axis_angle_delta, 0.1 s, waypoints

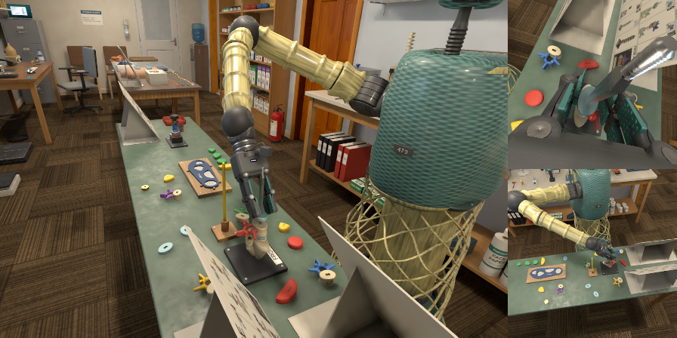R 703 -87 917, 12 63 -76, 98 -19 -1, 32. Base. Camera 1103 365 1316, -57 -70 -44, -78 62 3

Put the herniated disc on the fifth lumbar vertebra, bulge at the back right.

position: 0.0 0.1 -1.9; rotation: -0.15 -0.61 -0.78 0.7; gripper: 2.2
base: 0.0 0.0 0.0
